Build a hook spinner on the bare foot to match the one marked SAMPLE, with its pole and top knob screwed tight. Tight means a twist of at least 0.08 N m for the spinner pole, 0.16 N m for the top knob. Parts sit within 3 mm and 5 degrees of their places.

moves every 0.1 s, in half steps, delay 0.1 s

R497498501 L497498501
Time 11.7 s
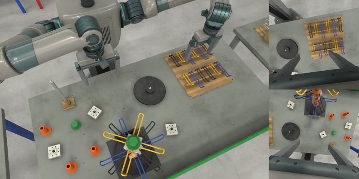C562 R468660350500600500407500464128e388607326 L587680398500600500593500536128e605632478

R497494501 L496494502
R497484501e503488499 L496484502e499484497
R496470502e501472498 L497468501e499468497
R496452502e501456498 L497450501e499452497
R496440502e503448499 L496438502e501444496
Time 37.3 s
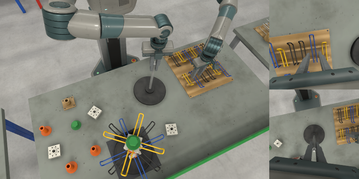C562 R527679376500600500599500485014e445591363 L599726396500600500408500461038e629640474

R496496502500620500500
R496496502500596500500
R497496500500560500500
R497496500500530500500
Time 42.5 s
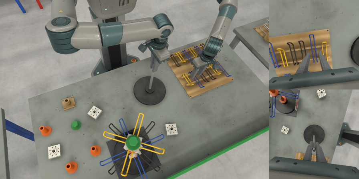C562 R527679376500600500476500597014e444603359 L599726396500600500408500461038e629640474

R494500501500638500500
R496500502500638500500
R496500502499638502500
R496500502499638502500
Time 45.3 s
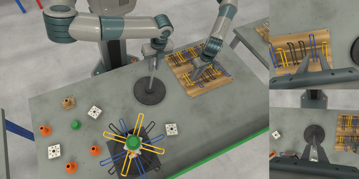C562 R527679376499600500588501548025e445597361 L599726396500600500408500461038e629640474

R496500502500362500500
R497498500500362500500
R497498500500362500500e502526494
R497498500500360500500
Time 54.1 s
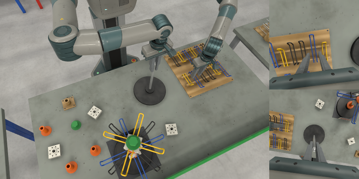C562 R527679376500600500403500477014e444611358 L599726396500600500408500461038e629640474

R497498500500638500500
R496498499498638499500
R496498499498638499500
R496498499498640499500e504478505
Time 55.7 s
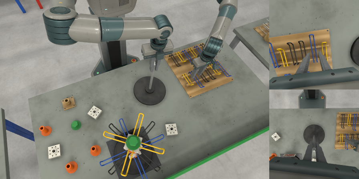C562 R527680376500600500600500504014e445595362 L599726396500600500408500461038e629640474

R496498502500638500500
R496498502500640500500
R496498502500632500500
R497498500500592500500
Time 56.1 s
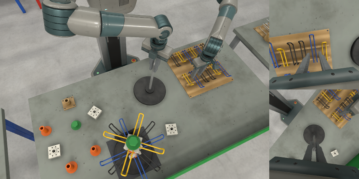C562 R527680376500600500570500429014e445589364 L599726396500600500408500461038e629640474

R497498500500548500500
hold
hold
hold
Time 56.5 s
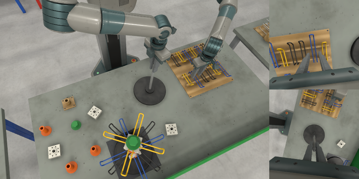C562 R527680376500600500554500416014e446588365 L599726396500600500408500461038e629640474

hold
R496498502500484500511
R496498502500464500500
R496498502500426500500
R497498500500394500500
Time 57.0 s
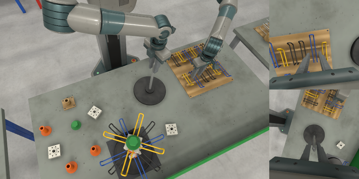C562 R527680376500600500565500424025e445589364 L599726396500600500408500461038e629640474

R497498500500372500500
R497498500500366500500
R497498500500362500500e504530491
R497498500500362500500
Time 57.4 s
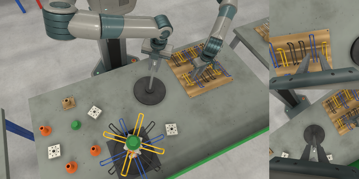C562 R527680376500600501599500488025e445595362 L599726396500600500408500461038e629640474

R497498500498362499500
R497498500498362499500
R496500502500362500500
R497498500500362500500
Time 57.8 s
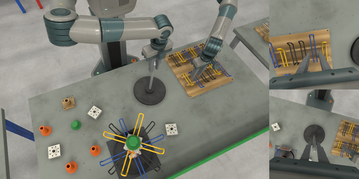C562 R527679376500600500576501565025e444600360 L599726396500600500408500461038e629640474

R496500502500362500500
R499498502500362500500e503524495
R498498503500360500500
R499498502500360500500
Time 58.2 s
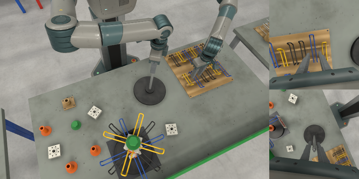C562 R527680376499600500503500600025e444604359 L599726396500600500408500461038e629640474

R497498500500362500500
R497500500500362500500
R497498500500362500500e502520497
R496498502500362500500
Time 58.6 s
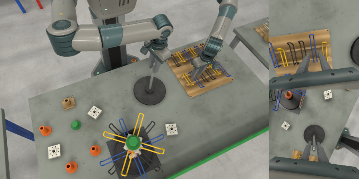C562 R527680376500600499428500569025e444608358 L599726396500600500408500461038e629640474

R496498502500362500500
R496498502500362500500
R497498500500360500500
R497500500500362500500e506514499
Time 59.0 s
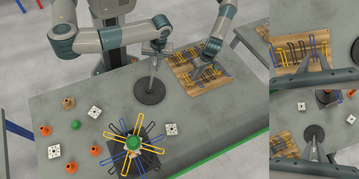C562 R527679376500600500400500493025e444612358 L599726396500600500408500461038e629640474

R499498502500364500500
R499498502500374500500
R496498502500412500500
hold
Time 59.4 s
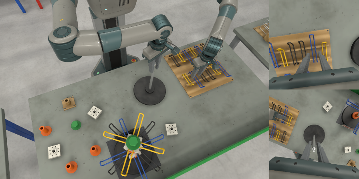C562 R527680376501600500435501424025e444613357 L599726396500600500408500461038e629640474

hold
R499498502498496499500
R499498502
hold
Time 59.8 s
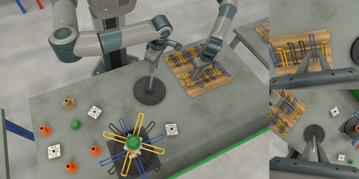C562 R527680376501600500444500417025e444614357 L599726396500600500408500461038e629640474

hold
R496498502500516500475
R496498502500536500500
R497498500500574500500
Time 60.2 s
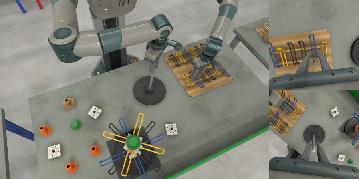C562 R527680376501600500440500420013e444613357 L599726396500600500408500461038e629640474

R497498500500606500500
R497498500500628500500
R497498500500636500500e500484503
R497498500500638500500
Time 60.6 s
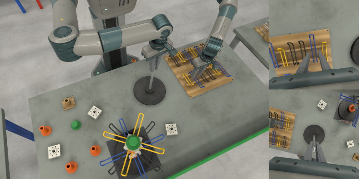C562 R527680376500600499405500470014e444611358 L599726396500600500408500461038e629640474

R497498500500638500500
R497498500500638500500
R497498500500638500500
R497498500498638499500e502480504
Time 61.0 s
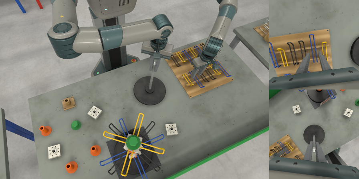C562 R527680376500600499413500550014e444609358 L599726396500600500408500461038e629640474

R496498502498634499500
R497498500498614499500
R497498500498592499500
R496498499498576499500
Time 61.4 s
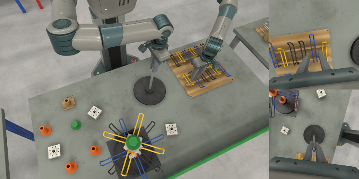C562 R527680376499600500471500596014e444605359 L599726396500600500408500461038e629640474

R497498500498570499500
R497498500498566499500e502488504
R497498500498566499500
R497498500498566499500
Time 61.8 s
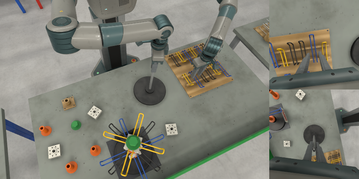C562 R527680376499600500513500599014e444603359 L599726396500600500408500461038e629640474

R497498500498566499500
R497498500498566499500
R497498500498566499500
R497498500498566499500
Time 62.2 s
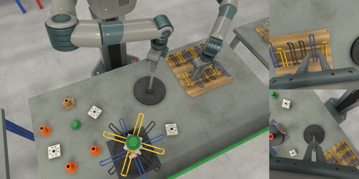C562 R527680376499600500551500586014e444602360 L599726396500600500408500461038e629640474

R497498500498566499500
R497498500498566499500
R497498500498566499500e504484505
R497498500498566499500
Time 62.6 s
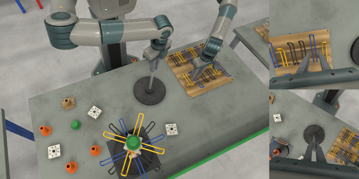C562 R527680376500600501580500560014e444600360 L599726396500600500408500461038e629640474

R497498500497564500500
R497498500499552502500
R497498500500480500500
hold
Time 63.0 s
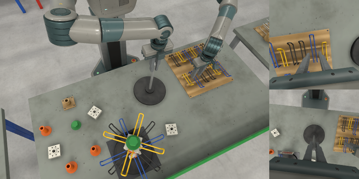C562 R527680376500600501595500530014e445598361 L599726396500600500408500461038e629640474

R496498502
hold
hold
R496498502500514500500
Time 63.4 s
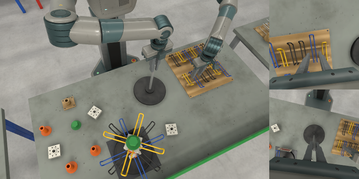C562 R527680376500600500589500546014e445599361 L599726396500600500408500461038e629640474

R496498502500526500500
R496498502500526500500
hold
hold
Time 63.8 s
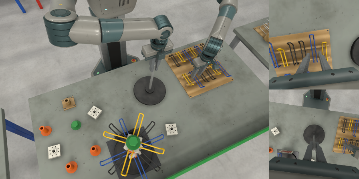C562 R527680376500600500594500535014e444598361 L599726396500600500408500461038e629640474

hold
hold
R496498502500500500528
hold
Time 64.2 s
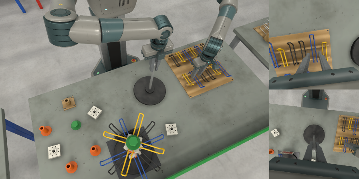C562 R527680376500600501594500534031e444598361 L599726396500600500408500461038e629640474

hold
hold
R499492502
R499480502
R497456500
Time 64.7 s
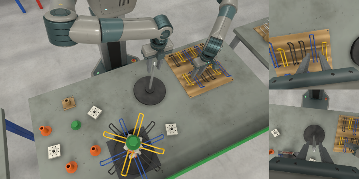C562 R527679376500600501594500534042e444598361 L599726396500600500408500461038e629640474

R497432500
R492416497500498500500
R484416491502494501500
R465430470504482501500
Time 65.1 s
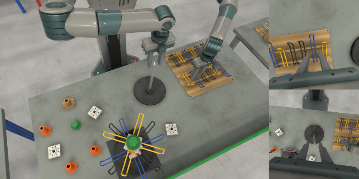C562 R527666375500600501593500536042e443591363 L599726396500600500408500461038e629640474

R436458442508466503500
R411480414511454505500
R396494401511446508500
R391498397513442509500e434530482
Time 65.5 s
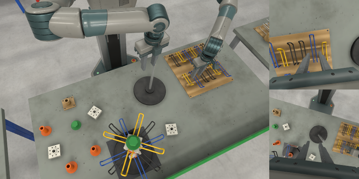C562 R514661362496600506582500557042e431594359 L599726396500600500408500461038e629640474

R391500397510440510500
R391498397509440511503
R390498396508442513500
R388498395508442513500
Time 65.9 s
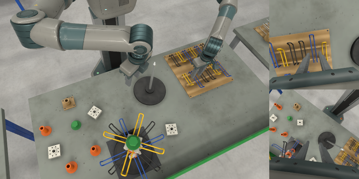C562 R496661344488599509557499582045e421598357 L599726396500600500408500461038e629640474

R389500393505442513500e473496500
R389504393504440515500e478488504
R393510396502440514500e484492501
R397522399501440516500e486504500
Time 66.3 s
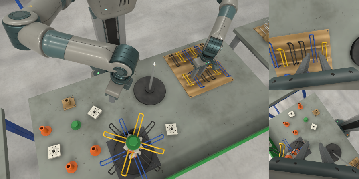C562 R477662325477597507525499597045e415597357 L599726396500600500408500461038e629640474

R402534400500440514500e485514497
R407548404498440516500e481524496
R412564407497440515500e479536492
R415578412494440515503e478542489
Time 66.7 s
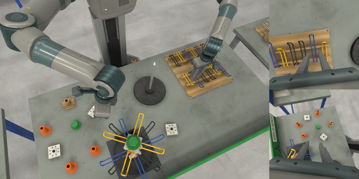C562 R461670308468595498490499599045e411600357 L599726396500600500408500461038e629640474

R420590413494440515500
R423596415492440514500
R426602418492440514500
R429604417491440513500
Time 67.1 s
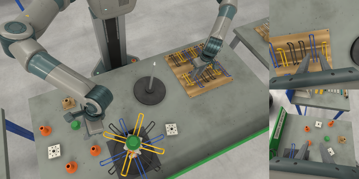C562 R447686293463591483456499590048e404609356 L599726396500600500408500461038e629640474

R429604417490440510500
R431604418489440509504
R432602419489440509500
R439594424487444508500
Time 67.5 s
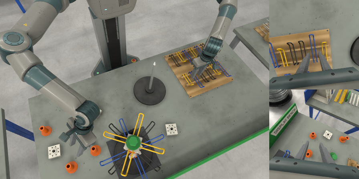C562 R435704279467588466428499569048e396619356 L599726396500600500408500461038e629640474

R449582434488452506500
R460564449489462505500
R474544464490472503500
R487524481494482501500
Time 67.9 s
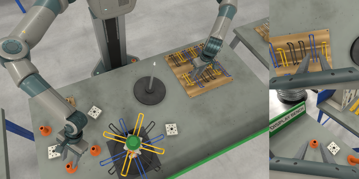C562 R427717269473585454413499550052e390626357 L599726396500600500408500461038e629640474

R496510492
hold
hold
R499498502
hold
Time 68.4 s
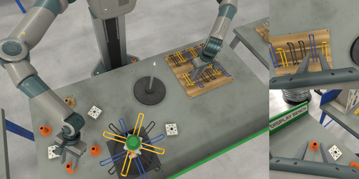C562 R426718267475584452411500546052e389627357 L599726396500600500408500461038e629640474

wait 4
R500498503
R503498502
hold
hold
hold
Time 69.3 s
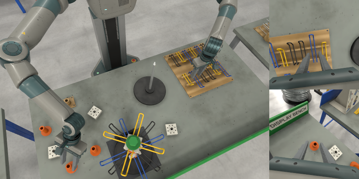C562 R427718267475584452411500546052e390627357 L599726396500600500408500461038e629640474

R495500506
R493508510498502499500
R490526503
R491544496e522526494
R491552489
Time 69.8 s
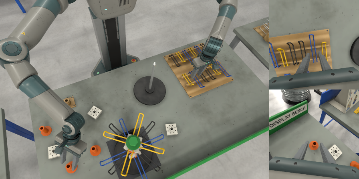C562 R426721268475584452412501547052e390629357 L599726396500600500408500461038e629640474

R492550487
R494538491
R495524497
R496510499
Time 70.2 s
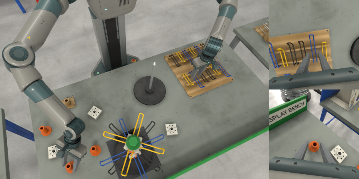C562 R425730266475584452412500547052e393633356 L599726396500600500408500461038e629640474

hold
hold
hold
R499498502500500500460
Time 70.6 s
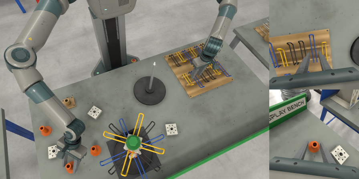C562 R424731265475584452412501547052e393634356 L599726396500600500408500461038e629640474

R499498502500500500460
R499498502500500500466
hold
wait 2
R500486503
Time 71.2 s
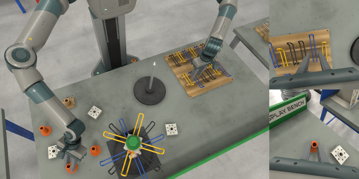C562 R424731265475584452412500547024e393634356 L599726396500600500408500461038e629640474

R501470506
R509444519500498500500
R522426535500494500500
R540412561500490500500
